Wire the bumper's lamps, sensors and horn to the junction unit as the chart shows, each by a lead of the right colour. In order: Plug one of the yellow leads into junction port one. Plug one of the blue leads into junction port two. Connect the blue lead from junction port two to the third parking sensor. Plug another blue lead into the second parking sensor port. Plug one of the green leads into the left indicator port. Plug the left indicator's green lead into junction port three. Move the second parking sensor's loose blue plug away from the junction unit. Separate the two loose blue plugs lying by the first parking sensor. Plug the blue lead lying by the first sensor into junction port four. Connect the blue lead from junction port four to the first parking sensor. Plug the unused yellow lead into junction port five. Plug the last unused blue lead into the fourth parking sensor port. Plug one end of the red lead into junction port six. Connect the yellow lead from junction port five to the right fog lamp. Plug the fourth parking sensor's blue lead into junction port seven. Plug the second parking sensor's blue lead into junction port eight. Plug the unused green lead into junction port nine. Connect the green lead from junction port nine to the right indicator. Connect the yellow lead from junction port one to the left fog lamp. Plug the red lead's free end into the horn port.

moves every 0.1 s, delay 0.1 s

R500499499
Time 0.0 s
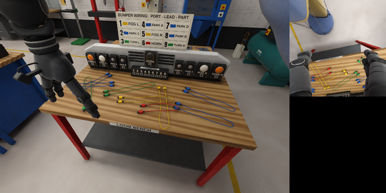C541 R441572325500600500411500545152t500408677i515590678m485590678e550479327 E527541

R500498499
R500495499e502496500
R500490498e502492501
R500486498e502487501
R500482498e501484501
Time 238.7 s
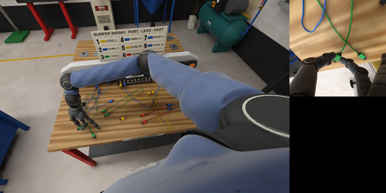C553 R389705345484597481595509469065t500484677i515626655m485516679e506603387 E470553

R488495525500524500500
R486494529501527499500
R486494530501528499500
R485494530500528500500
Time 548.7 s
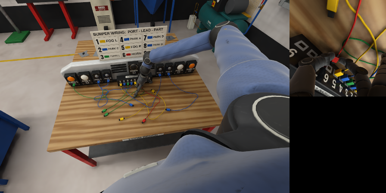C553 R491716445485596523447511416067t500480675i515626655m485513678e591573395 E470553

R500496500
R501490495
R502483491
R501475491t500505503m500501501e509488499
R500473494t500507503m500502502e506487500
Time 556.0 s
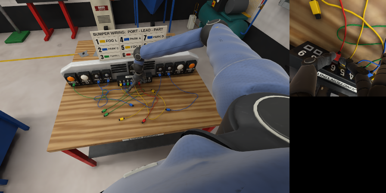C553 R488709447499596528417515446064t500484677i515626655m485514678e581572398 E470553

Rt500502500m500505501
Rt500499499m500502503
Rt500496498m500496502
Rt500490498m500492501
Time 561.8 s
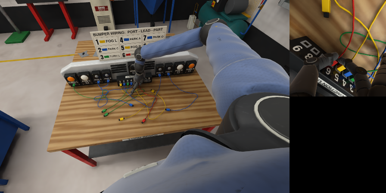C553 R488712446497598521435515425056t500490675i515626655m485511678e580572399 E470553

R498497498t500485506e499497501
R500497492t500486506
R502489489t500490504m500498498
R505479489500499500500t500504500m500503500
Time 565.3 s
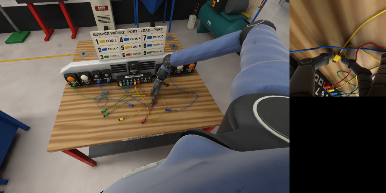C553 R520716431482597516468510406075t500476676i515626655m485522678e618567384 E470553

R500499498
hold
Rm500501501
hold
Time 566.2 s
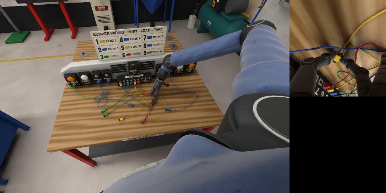C553 R521716430482597516468510406067t500482677i515626655m485516679e619567383 E470553

Rt500505499m500490498
Rt500508498m500490497
Rt500509497m500490495
Rt500511497m500493496
Rt500512496m500495496
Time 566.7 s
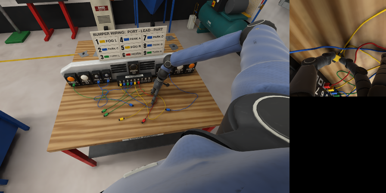C553 R521716431482597516468510406065t500483677i515626655m485515679e619567383 E470553

hold
Rt500510495
Rm500489495
R499498498
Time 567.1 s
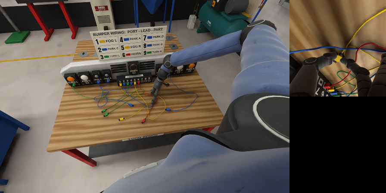C553 R521716431482597517468510406063t500486676i515626655m485519679e619567383 E470553

R500490499
R500480499
R500474499e506488498
R499475498
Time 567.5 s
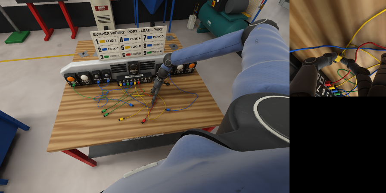C553 R521712430482597517468510406063t500487675i515626655m485519678e621565382 E470553

R499484499
hold
hold
hold
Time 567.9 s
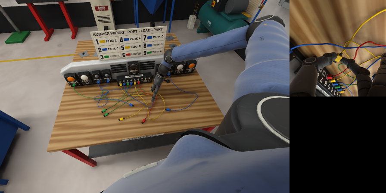C553 R521706431482597517468510406063t500487675i515626655m485519678e622562382 E470553

R500498498
hold
R499497498
R499497499
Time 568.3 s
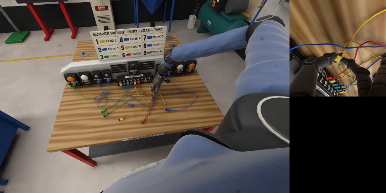C553 R521706430482597516468510406063t500487675i515626655m485519678e622562382 E470553

R499497499
hold
hold
hold
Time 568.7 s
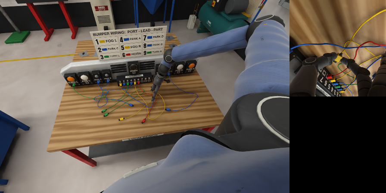C553 R521706431482597516468510406063t500487675i515626655m485519678e622562382 E470553

hold
hold
R503490505500503500500
R508481512500507500500
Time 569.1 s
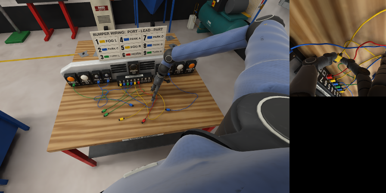C553 R521705431482597516468510406063t500487675i515626655m485519678e622562382 E470553

R517478514500510500500
R525480513500512500500
R532484511500513500500
R534489509500513500500e517495488
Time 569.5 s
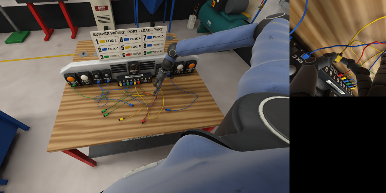C553 R529697437484597519453510412063t500487675i515626655m485519678e627559379 E470553

R537492507500512500500e517495487
R538494506500512500500e518495486
R539496504500511499500e519497485
R540498503500510499500
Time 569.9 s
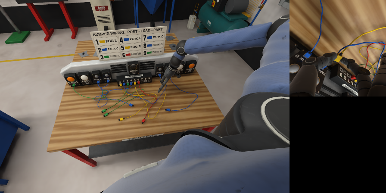C553 R545695441488597521438509422063t500487675i515626655m485519678e635557373 E470553

R541499504500509500500
R543499506500508500500
R549499512499507501500
R553499517499507502500
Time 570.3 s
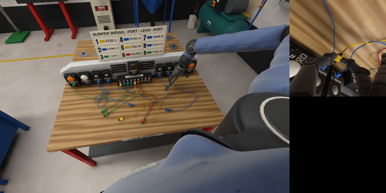C553 R563695444490597522429509430063t500487675i515626655m485519678e644556365 E470553

R556500521499507503500
R551501523499506503500e507498493
R536505526500504502500
R519509527
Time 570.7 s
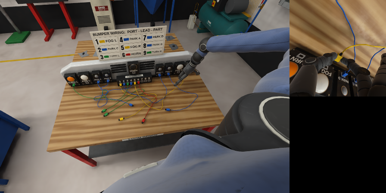C553 R585696454488597521422504437063t500487675i515626655m485519678e650555359 E470553

R506512525500501500500
R499511521
R497506512
hold
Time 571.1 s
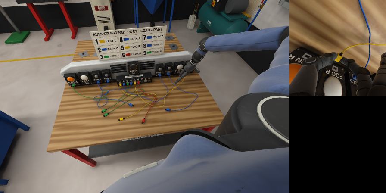C553 R588702464488597520421503438063t500487675i515626655m485519678e645557364 E470553

hold
hold
hold
hold
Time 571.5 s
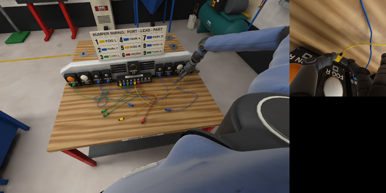C553 R588702464488597521421503438063t500487675i515626655m485519678e644558365 E470553

R499499500
R499499500
hold
hold
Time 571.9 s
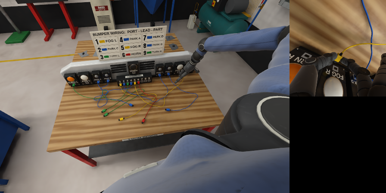C553 R588702465488597521421504438063t500487675i515626655m485519678e643558365 E470553

hold
hold
R499498499
hold
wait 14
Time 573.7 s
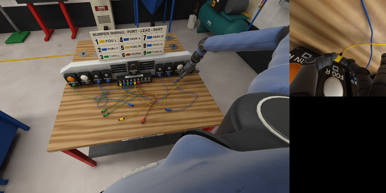C553 R588702465488597521421504438063t500487675i515626655m485519678e643558365 E470553

hold
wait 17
R494498502
R488498505500499500500
R485497507
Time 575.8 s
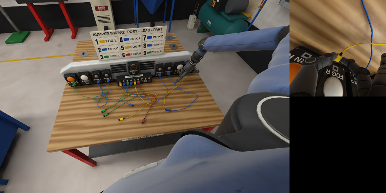C553 R587702465488597521421503438063t500487675i515626655m485519678e643558366 E470553

R487497507500499499500
R492498507
R495498506
hold
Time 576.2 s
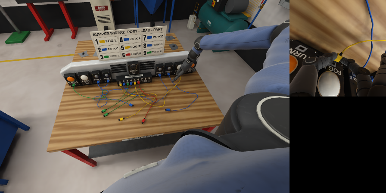C553 R582702469488597520422504437063t500487675i515626655m485519678e639559369 E470553

R500497500
hold
hold
hold
hold
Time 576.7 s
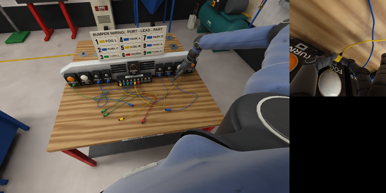C553 R582702470488597521422504437063t500487675i515626655m485519678e638559370 E470553

R500498498
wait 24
R500498499
R499497505499500500500
R498497510499501501500
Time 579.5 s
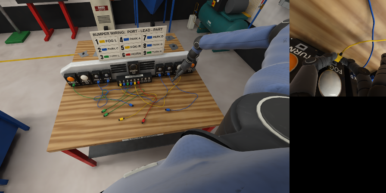C553 R582702470488597521422504437063t500487675i515626655m485519678e638559370 E470553

R498498508
R498498503500500500500
hold
hold
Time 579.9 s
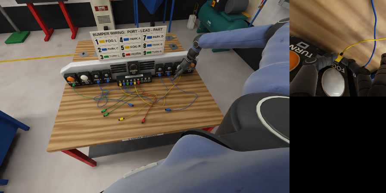C553 R582702473488597519422503438062t500489675i515626655m485521678e636560372 E470553

Rt500488500m500503499
Rt500491498m500505499
Rt500492497m500507499
Rt500492497m500505500
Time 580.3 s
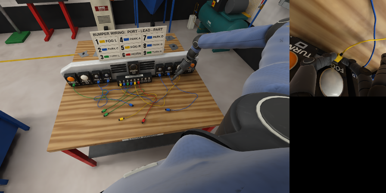C553 R581702472488597520422503438067t500485673i515626655m485523677e636560372 E470553

Rt500489499m500500501
Rt500485502m500497501
Rt500479505
Rt500476507m500497500
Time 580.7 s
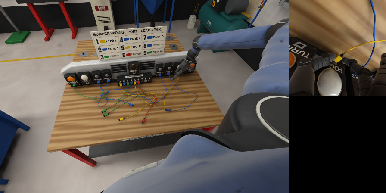C553 R581703472489597521421504439071t500482671i515626655m485525678e637560372 E470553

Rt500478506
Rt500482504
Rt500488502m500498499
Rt500488501m500496499
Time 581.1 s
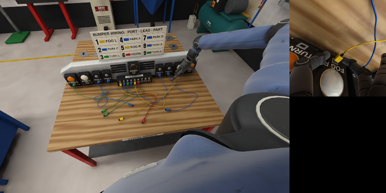C552 R581702472489597522420504440088t500464678i515626655m485524679e637560372 E470553

R499496504t500486501m500495498
R500494501t500484502m500494498
R501491497t500483502m500494498
R501493493499496499500t500483501m500496499
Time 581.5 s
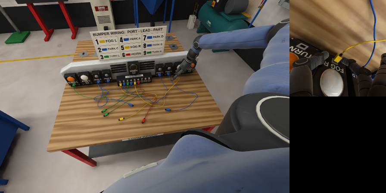C553 R582702471488597521421503439092t500459679i515626655m485521677e637560371 E470553

R501497490500495498500t500484501m500499500
R500501489500494497500t500488500m500503501e496498504
R499502491501493496500t500492500m500507502e494499506
R498502493502492495500
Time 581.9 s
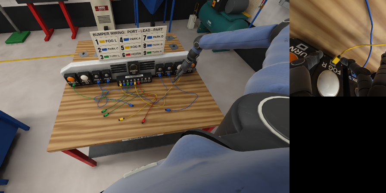C553 R582702468490598520425506434110t500441680i515626655m485520677e638558370 E470553

R499504493502493494500m500502501
R499503494502493495500m500499500
R499503494502494496500
hold
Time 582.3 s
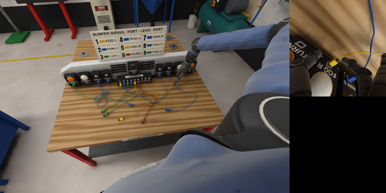C553 R582703466495597522434513426115t500438680i515626655m485524679e638558371 E470553

R500499497500499499500
hold
hold
R497498497
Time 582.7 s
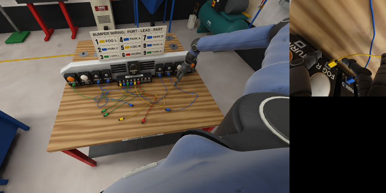C553 R582704465496597522435514425114t500438680i515626655m485523679e638558371 E470553

R496498496
R497498497
R499498498501500500500
hold
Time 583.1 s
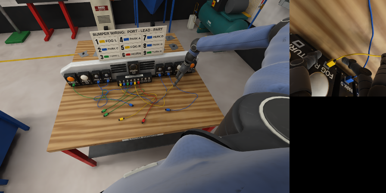C553 R581704465496597522435515425114t500438680i515626655m485523679e638558371 E470553

hold
Rt500488495m500490499
Rt500515500m500491500
Rt500523501m500491500
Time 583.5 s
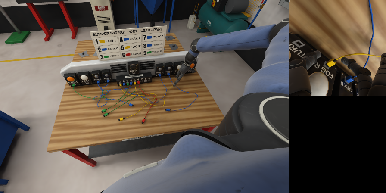C553 R581704465496597523435515425117t500433678i515626655m485519678e638558370 E470553

Rt500522501m500493500
Rt500521499
Rt500519498
Rt500517499
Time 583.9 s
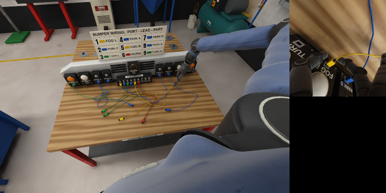C553 R581704465496597523435515425085t500461679i515626655m485512679e638558370 E470553

Rt500514499
Rt500514499
Rt500514498
Rt500510499
